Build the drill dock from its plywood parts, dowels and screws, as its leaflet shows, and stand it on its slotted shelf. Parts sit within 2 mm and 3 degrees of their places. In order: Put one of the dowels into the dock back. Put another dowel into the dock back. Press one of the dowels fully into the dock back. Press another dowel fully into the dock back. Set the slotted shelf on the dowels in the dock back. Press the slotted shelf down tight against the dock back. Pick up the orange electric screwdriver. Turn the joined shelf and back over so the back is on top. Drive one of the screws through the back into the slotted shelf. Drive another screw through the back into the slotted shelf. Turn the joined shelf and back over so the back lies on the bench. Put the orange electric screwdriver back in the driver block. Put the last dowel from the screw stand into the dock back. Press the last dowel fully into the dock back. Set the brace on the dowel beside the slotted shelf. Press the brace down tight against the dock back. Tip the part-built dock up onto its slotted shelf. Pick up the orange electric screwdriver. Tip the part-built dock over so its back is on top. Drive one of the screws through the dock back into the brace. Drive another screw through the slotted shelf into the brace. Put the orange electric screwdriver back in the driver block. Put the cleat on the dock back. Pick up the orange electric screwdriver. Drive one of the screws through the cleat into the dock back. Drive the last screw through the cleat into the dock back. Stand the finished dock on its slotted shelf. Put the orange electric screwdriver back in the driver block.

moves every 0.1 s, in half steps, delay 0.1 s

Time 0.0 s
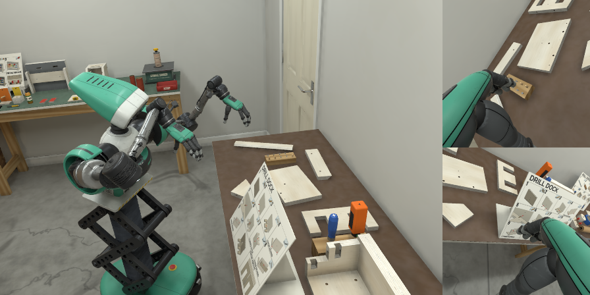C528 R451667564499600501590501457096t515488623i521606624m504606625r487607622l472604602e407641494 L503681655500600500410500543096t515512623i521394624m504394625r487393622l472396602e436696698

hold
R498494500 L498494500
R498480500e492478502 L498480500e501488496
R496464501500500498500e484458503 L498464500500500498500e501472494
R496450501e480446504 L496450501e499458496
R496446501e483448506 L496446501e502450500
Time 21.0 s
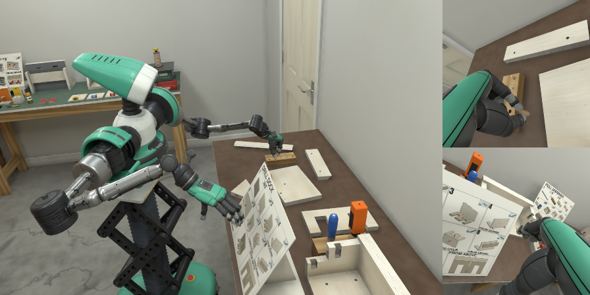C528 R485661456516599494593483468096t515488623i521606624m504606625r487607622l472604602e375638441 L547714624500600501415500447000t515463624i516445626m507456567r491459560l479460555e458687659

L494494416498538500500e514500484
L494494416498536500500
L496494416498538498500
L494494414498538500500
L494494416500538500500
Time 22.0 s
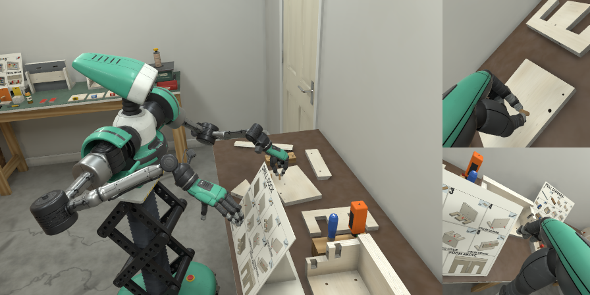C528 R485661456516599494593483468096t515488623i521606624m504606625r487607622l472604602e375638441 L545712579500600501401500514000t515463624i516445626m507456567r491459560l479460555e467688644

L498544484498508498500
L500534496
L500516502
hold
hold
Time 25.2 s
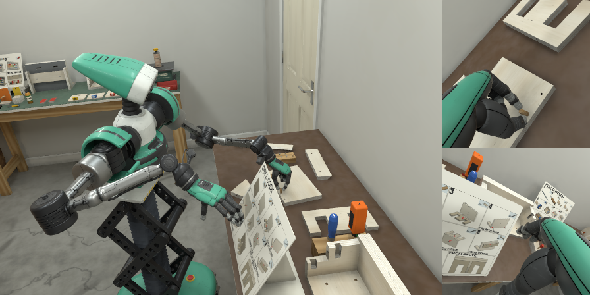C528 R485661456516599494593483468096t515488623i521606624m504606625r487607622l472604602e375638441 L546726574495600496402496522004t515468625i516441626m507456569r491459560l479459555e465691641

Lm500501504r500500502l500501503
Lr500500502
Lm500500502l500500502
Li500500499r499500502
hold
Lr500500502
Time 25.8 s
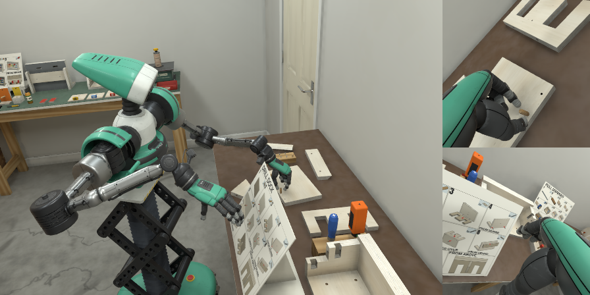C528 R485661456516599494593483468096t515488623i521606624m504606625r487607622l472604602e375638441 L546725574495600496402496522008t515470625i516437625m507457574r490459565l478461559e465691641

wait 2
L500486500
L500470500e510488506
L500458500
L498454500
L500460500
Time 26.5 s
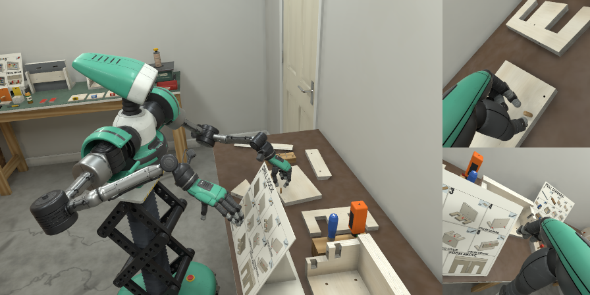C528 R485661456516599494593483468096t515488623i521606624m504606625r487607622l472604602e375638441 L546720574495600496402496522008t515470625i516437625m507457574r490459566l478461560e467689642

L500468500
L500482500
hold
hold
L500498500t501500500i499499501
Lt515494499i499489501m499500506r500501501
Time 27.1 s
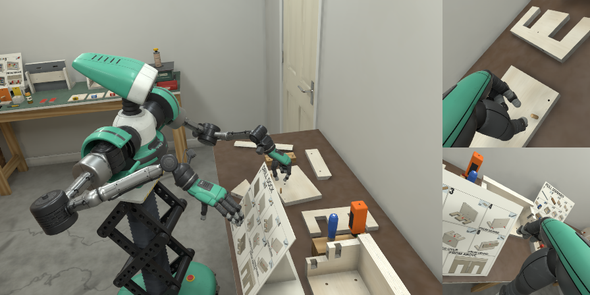C528 R485661456516599494593483468096t515488623i521606624m504606625r487607622l472604602e375638441 L546714574495600496402496522008t515470625i516437625m507457574r490459566l478461560e469688642

Lt539477491i500462498m498490531r499500517l501501504
Lt548459476i504439485m496447551r496473548l497492529
Lt534447462i510438474m497403528r493421545l487456544
Lt502446456m500404493r493403514l477425524
Lt490465472i508482485r496426483l485430497
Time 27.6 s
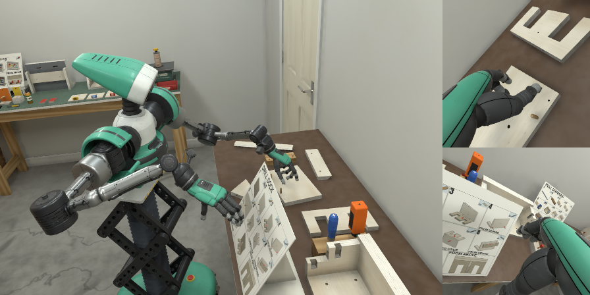C528 R485661456516599494593483468096t515488623i521606624m504606625r487607622l472604602e375638441 L546713574495600496402496522026t568431603i519376613m502404627r486431617l475451592e469688642

Lt491486489i503496496m502489492r500477488l495464486
Lt499502502i498509509m500507506r501497497l501487490
Lt498515510i491539526m499547520r501526514l501503502
Lt488528513i491572526m500588500r503568510l506539514
Lt476539507i495577513m502587466r506590475l515573496
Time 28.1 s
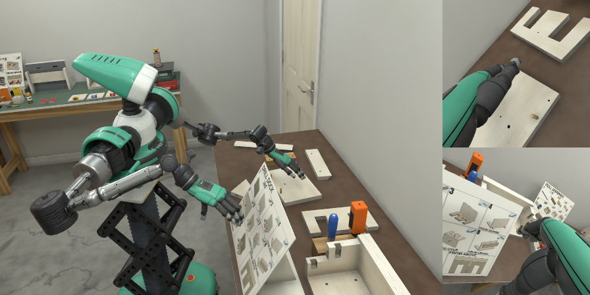C528 R485661456516599494593483468096t515488623i521606624m504606625r487607622l472604602e375638441 L546713574495600496402496522018t559403580i522373612m504367618r483369609l460382590e469688642

Lt468542495i499549501m503553453r506566450l516568467
Lt477530494i501520497m502516469r503526455l504537458
Lt487517497i500504499l505508476
Lt494505498i501504499m500501494r500500494l504500494
L500502500t498501498i500504499m500500496l502499497
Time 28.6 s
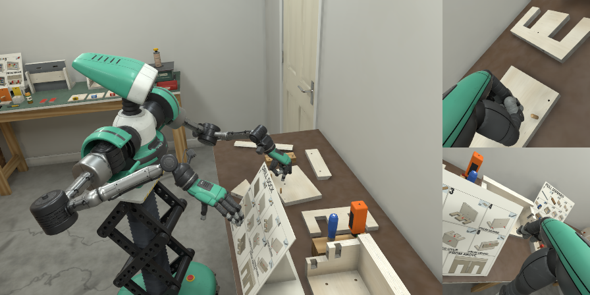C528 R485661456516599494593483468096t515488623i521606624m504606625r487607622l472604602e375638441 L546713574495600496402496522000t524454583i516447626m506456578r490460569l476462563e469688642

L498514500504500496500t498501498i501504499l501499497
L496526498508500492500r500500499
L496532498508500492500
L498530500504500494500
L498520500
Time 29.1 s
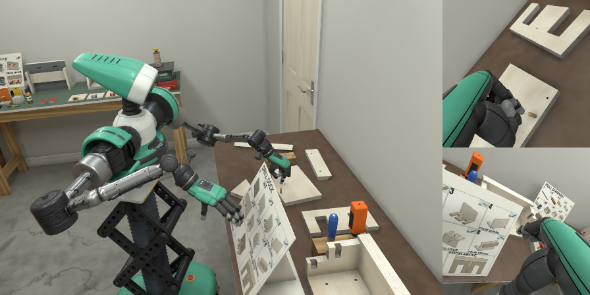C528 R485661456516599494593483468096t515488623i521606624m504606625r487607622l472604602e375638441 L546718574499600500402499522000t521456581i518452625m506456575r490460566l478461560e467689642

hold
hold
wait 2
L500506502
L498514502500502500500
L498518502
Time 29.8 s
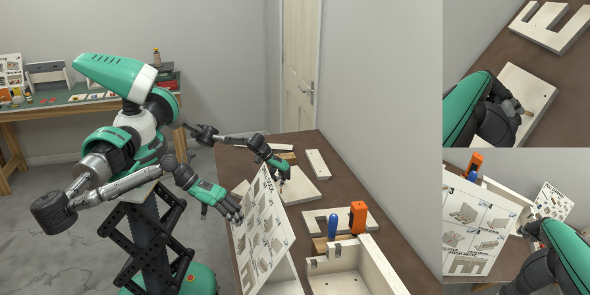C528 R485661456516599494593483468096t515488623i521606624m504606625r487607622l472604602e375638441 L545721574500600500402500522000t521456581i518452625m506456575r490460566l478461560e466690642

L500516502
L498518502
L498520500
L498524500i499500500
L498526502i499499500
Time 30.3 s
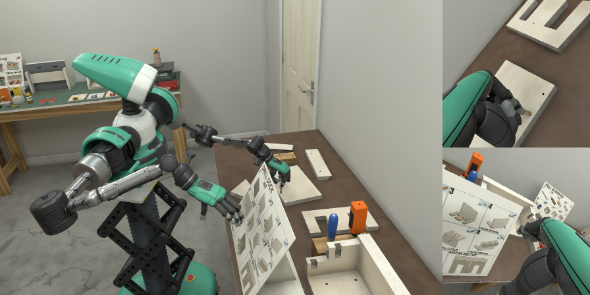C528 R485661456516599494593483468096t515488623i521606624m504606625r487607622l472604602e375638441 L546724574501600500403501522000t521456581i518453624m506456575r490460566l478461560e465691643

L496530502502500502500
L496532502
hold
Li499497501
Li499494502
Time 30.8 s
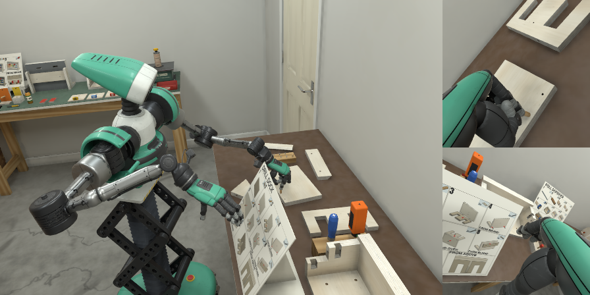C528 R485661456516599494593483468096t515488623i521606624m504606625r487607622l472604602e375638441 L546725574502600500403502522000t521456580i518455623m506456575r490460566l478461560e465691642

Li499496501
hold
Li499496501
L494524502i499495502
L494510502i499496501
L494492504i499494502
L496468506i499494502
L496448514
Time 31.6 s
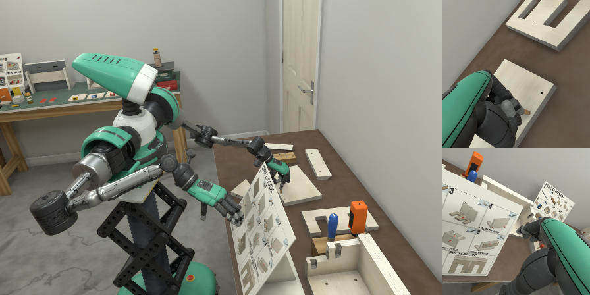C528 R485661456516599494593483468096t515488623i521606624m504606625r487607622l472604602e375638441 L545724574500600501403500522000t521456581i517452625m506456575r490460566l478461560e465691642

L489458540i500501500
L483480568i501503499
L482496582i501503499e469484571
L482500584
L484502580i500501500
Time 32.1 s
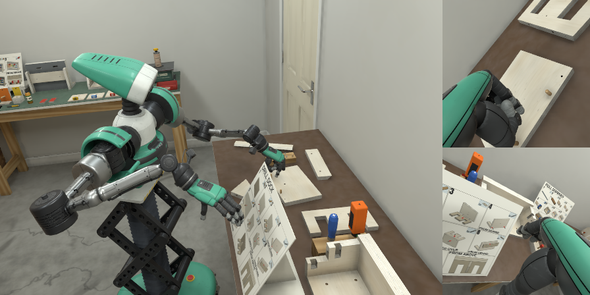C528 R485661456516599494593483468096t515488623i521606624m504606625r487607622l472604602e375638441 L542717589501600501403500522000t521456581i518452625m506456575r490460566l478461560e462688654

L483504572
L489512550
L495522526
L498516508
hold
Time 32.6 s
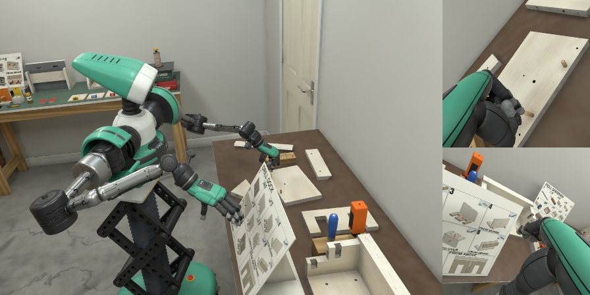C528 R485661456516599494593483468096t515488623i521606624m504606625r487607622l472604602e375637442 L538720603500600501403500522000t521456581i517452625m506456575r490460566l478461560e453684666

L500500500
hold
L500502500
L502510500500498500500
L502518500
L500518500
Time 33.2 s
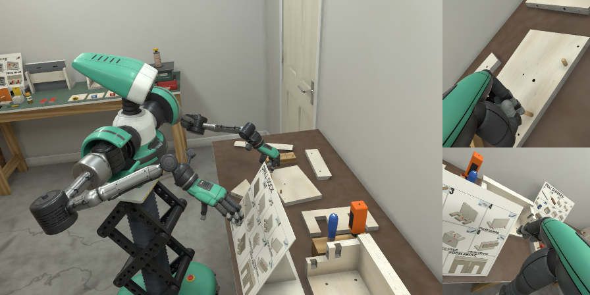C528 R485661456516599494593483468096t515488623i521606624m504606625r487607622l472604602e375637442 L539722603500600501402500522000t521456581i517452625m506456575r490460566l478461560e453684666

L500516500
L500518502
L498520502
L498524500500500502500i499498501
L498528500i499497501
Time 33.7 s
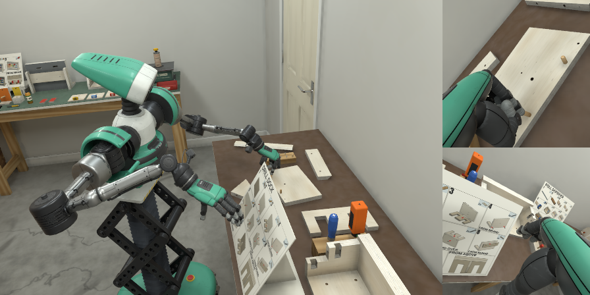C528 R485661455516599494593483468096t515488623i521606624m504606625r487607622l472604602e375637442 L539724603501600500402501521000t521456581i518454624m506456575r490460566l478461560e452685666

L496530502
L494532502
Li499494502
L494530502
Li499493502
Li498492502
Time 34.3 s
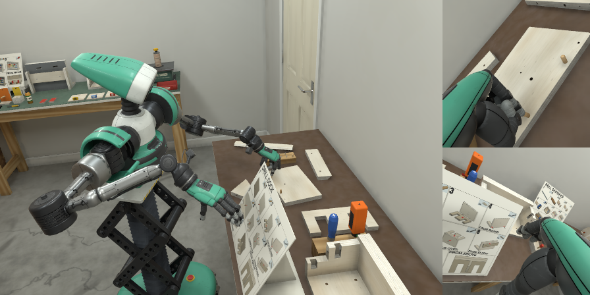C528 R484661455516599494593483468096t515488623i521606624m504606625r487607622l472604602e375637442 L540726603502600500402502521000t521456581i518455623m506456575r490460566l478461560e452686665

hold
Li499493502
L494524502
L494512502i498492502
L496496502
L498478502i498492503
L500462500i498491502
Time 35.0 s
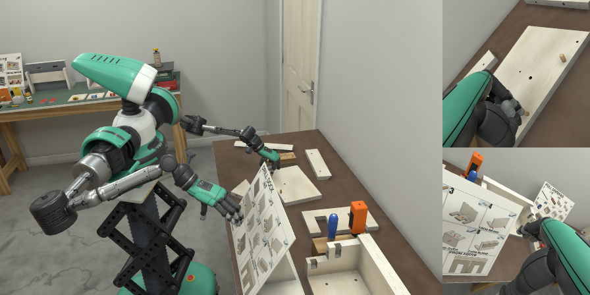C528 R485661456516599494593483468096t515488623i521606624m504606625r487607622l472604602e375638441 L539725603500600500402500521000t521456581i517453624m506456575r490460566l478461560e452686666

L498458500i500499500
L498468500i501504499
L500482500i501508498
Li501504499
L500500500i500501500
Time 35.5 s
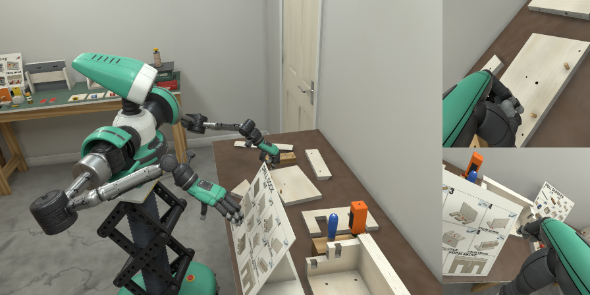C528 R485661456516599494593483468096t515488623i521606624m504606625r487607622l472604602e375637441 L539717603500600500402500521000t521456581i517451625m506456574r490460566l478461560e454684666

hold
L500496500
L500480500
L500458500
L500434500
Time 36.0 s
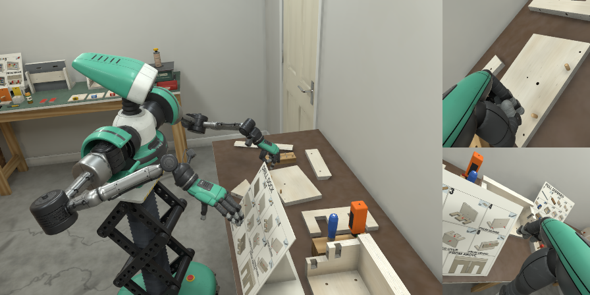C528 R485661456516599494593483468096t515488623i521606624m504606625r487607622l472604602e375637441 L539715603500600501402500521000t521456581i517452625m506456574r490460566l478461560e454683666

L500418500
L498416500
L498422500
L500438500
L500460500
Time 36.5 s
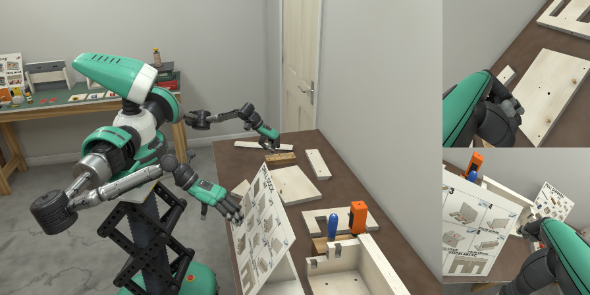C528 R485661456516599494593483468096t515488623i521606624m504606625r487607622l472604602e375637441 L539695603500600501402500521000t521456581i517452625m506456574r490460566l478461560e460678666

L500480500
hold
hold
hold
B501499496
B505498486
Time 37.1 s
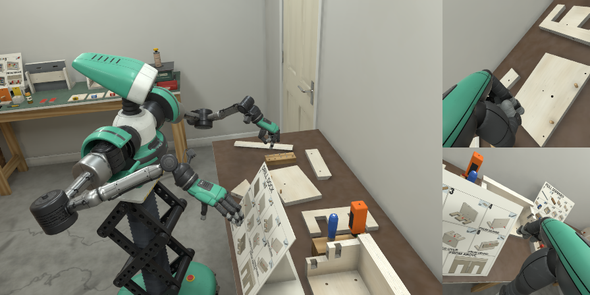C528 R485661456516599494593483468096t515488623i521606624m504606625r487607622l472604602e375637441 L539690603500600501402500521000t521456581i517452625m506456575r490460566l478461560e462677665

B510496472
B514494458
B517492445
B520491436
B522490431
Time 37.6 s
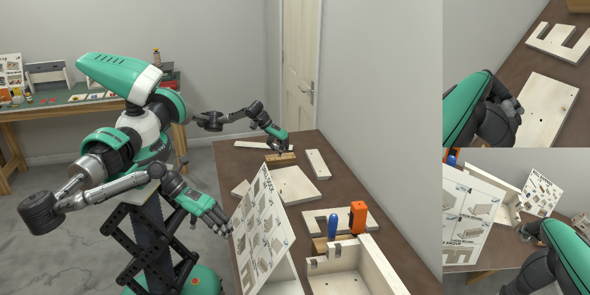C528 R475661442515599492588483457096t515488623i521606624m504606625r487607622l472604602e364637441 L547690582500600500406500533000t521456581i517452625m506456575r490460566l478461560e478677652

B523489429
B522489430
B521490435
B518492444
B514494455
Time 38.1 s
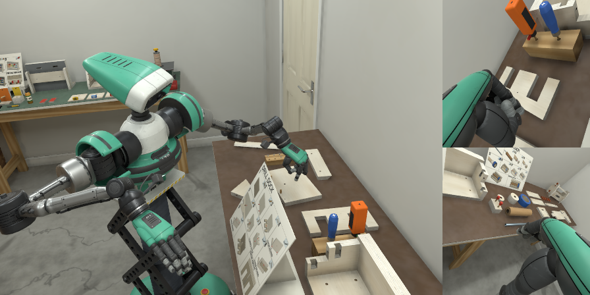C528 R450662417513599489575483436096t515488623i521606624m504606625r487607622l472604602e342637445 L555690534500600501417500556000t521456581i517452625m506456574r490460566l478461560e507677620

B510496469
B505498484
hold
hold
hold
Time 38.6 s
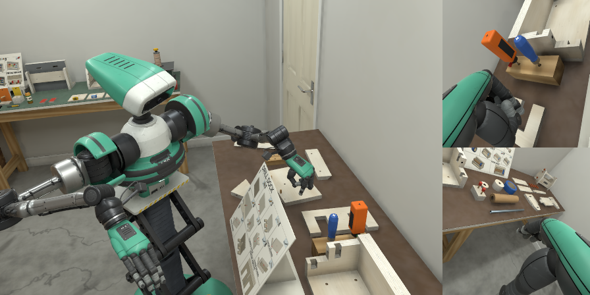C528 R439662410512599488568483428096t515488623i521606624m504606625r487607622l472604602e334637448 L554690515500600501423500564000t521456581i517452625m506456575r490460566l478461560e515677606

hold
hold
Li500499500
Lt500500511i499489503
Lt498512533i498468504
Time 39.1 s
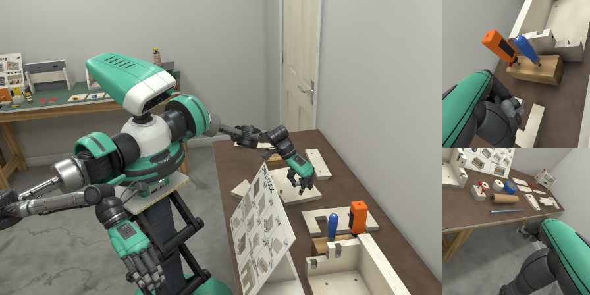C528 R439661410512599488568483428096t515488623i521606624m504606625r487607622l472604602e334637448 L554690516500600501423500564000t521456581i517452625m506456574r490460566l478461560e515677606

Lt495538542i498453501
Lt495550530i499457496l501500500
Lt497542510i500471495
Lt499523498
hold
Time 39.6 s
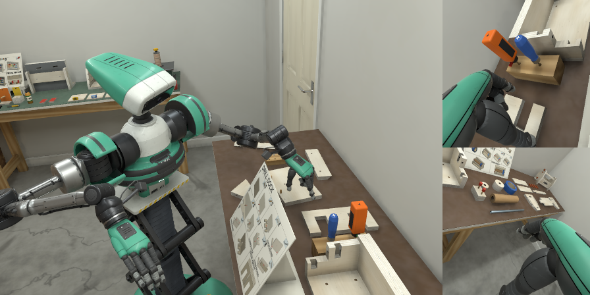C528 R439661410512599488568483429096t515488623i521606624m504606625r487607622l472604602e334637448 L554690516500600500423500564061t516503625i515399625m506456574r490460566l478461560e515677606

hold
L513506500500494500500
L527516499500486500500
L540526499500478500500
L554532498500472500500
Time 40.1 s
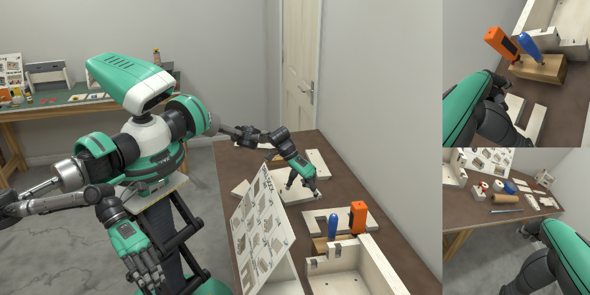C528 R439661410512599488568483429096t515488623i521606624m504606625r487607622l472604602e334637448 L557692516500600501420500560072t515512623i515395624m506456574r490460566l479461560e515677605

L561536499500468500500
L564538500499466498500
L565538499499466498500
L565538499499466498500
L565538499501464497500
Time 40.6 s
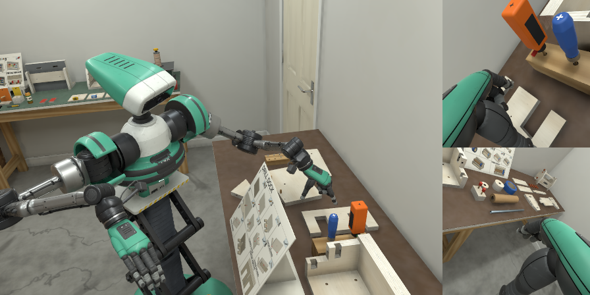C528 R439661410512599488568483429096t515488623i521606624m504606625r487607622l472604602e334637448 L573701516499600500406499535072t515512623i515395624m506456574r490460566l479461560e516680597

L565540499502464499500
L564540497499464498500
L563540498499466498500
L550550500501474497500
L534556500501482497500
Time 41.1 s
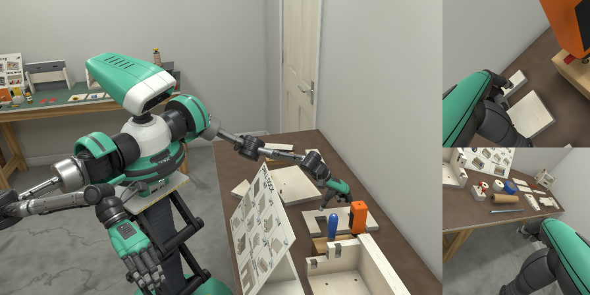C528 R439661410512599488568483429096t515488623i521606624m504606625r487607622l472604602e334637448 L591712515499600501400499503072t515512623i515395624m506456575r490460566l479461560e517679584

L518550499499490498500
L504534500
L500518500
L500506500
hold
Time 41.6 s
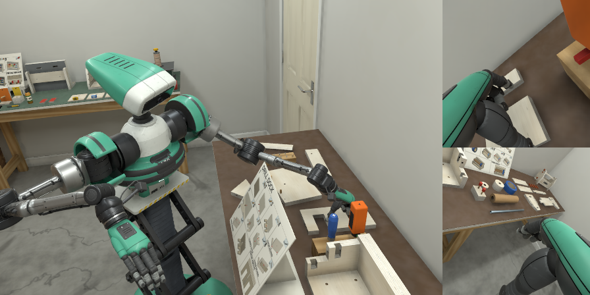C528 R439661410512599488568483429096t515488623i521606624m504606625r487607622l472604602e334637448 L595723515500600501400500495072t515512623i515395624m506456574r490460566l479461560e515680579

hold
L489500517
L480500534502502499500
L480500538
L485498531500502500500
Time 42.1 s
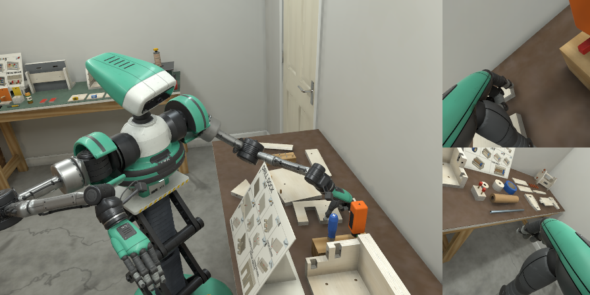C528 R439661410512599488568483429096t515488623i521606624m504606625r487607622l472604602e334637448 L593724518501600501400501495072t515512623i515395624m506456574r490460566l479461560e515682584

L491498516
L497500506
hold
hold
L493508513500504500500
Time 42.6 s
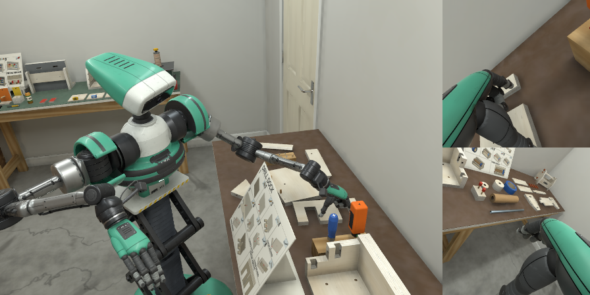C528 R439661410512599488568483429096t515488623i521606624m504606625r487607622l472604602e334637448 L591723523501600501400501496072t515512623i515395624m506456574r490460566l479461560e514683589

L486516524500506500500e495502537
L481522533501506502500
L483524532501506502500
L488526520
L495526507500502500500
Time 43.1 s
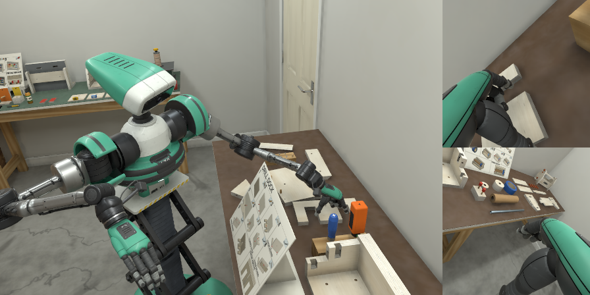C528 R439661410512599488568483429096t515488623i521606624m504606625r487607622l472604602e334637448 L588728529500600502400500501072t515512623i515395624m506456574r490460566l479461560e512684597

L498524501
L500522500
hold
hold
hold
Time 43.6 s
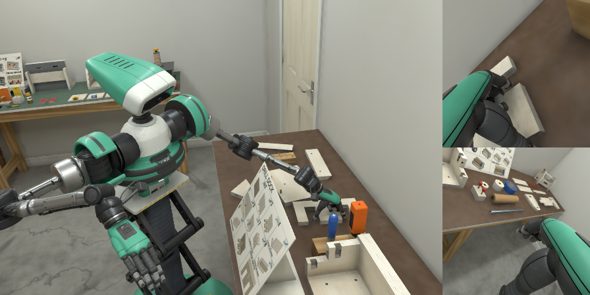C528 R439661410512599488568483429096t515488623i521606624m504606625r487607622l472604602e334637448 L587734530500600502400500502072t515512623i515395624m506456574r490460566l479461560e511686598

hold
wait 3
L501498497
L501498497498500501500
hold
hold
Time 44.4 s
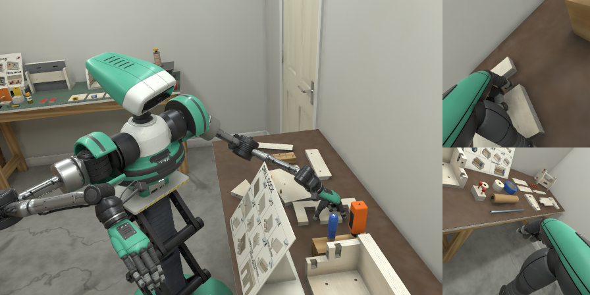C528 R439661410512599488568483429096t515488623i521606624m504606625r487607622l472604602e334637448 L587733529500600501400500502072t515512623i515395624m506456574r490460566l479461560e511686598

hold
Lt500496501i500505501
L500500500
Lt500493501i500505501
Lt500493500i500507500
hold
Lt500495500i500506500
Li500505501
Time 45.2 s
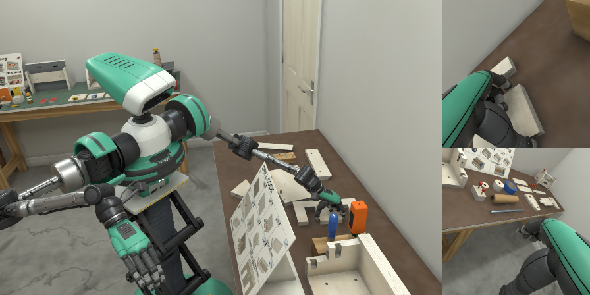C528 R439661410512599488568483429096t515488623i521606624m504606625r487607622l472604602e334637448 L587734529500600501400500502058t516503624i515404625m506456574r490460566l479461560e511686598

Lt500489502i500511502m500500497r500500498l500500498
Lt500482502i500518502r500500497l501500497
Lt500481501i501519501m500500497
Li501519501m500500497r500500497l501499497
Lm500500497r500500497
Lm500500497l500500498
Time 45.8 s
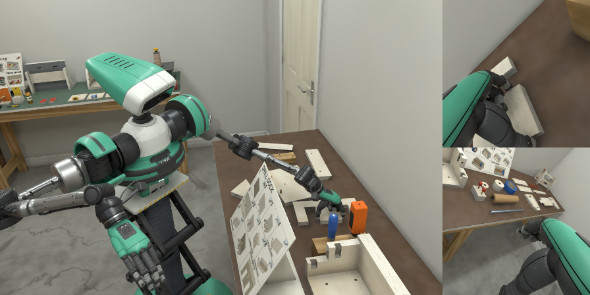C528 R439661410512599488568483429096t515488623i521606624m504606625r487607622l472604602e334637448 L587733529500600501400500502055t515501625i515406626m506456571r490460563l479461557e511686598

Lm500500497r500499497l500500498
hold
Lm500500497r500499497l500499498
hold
L499494494m500500497r500499498l500499498
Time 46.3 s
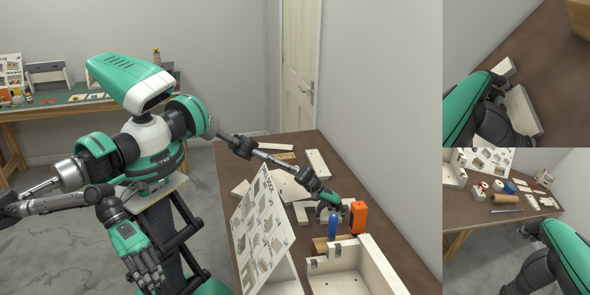C528 R439661410512599488568483429096t515488623i521606624m504606625r487607622l472604602e334637448 L587733529500600501400500502055t515501625i515406626m506456566r490459558l478460553e511686598

L498482480497500499500
L499468473495500498500
L498456480493500499500m500499499r500499499l500499499
L500452496491502500500
L500452513491502500500
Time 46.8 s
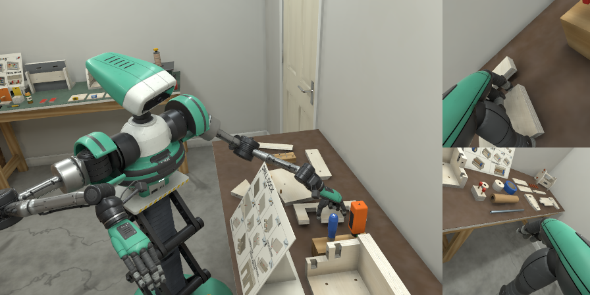C528 R439661410512599488568483429096t515488623i521606624m504606625r487607622l472604602e334637448 L587729525500600498400500502055t515501625i515406626m506456563r490458557l478459551e511685596

L499454528493500499500
L499456532493500499500
L500462537491500500500
L501466540491500500500
L502470545491500500500
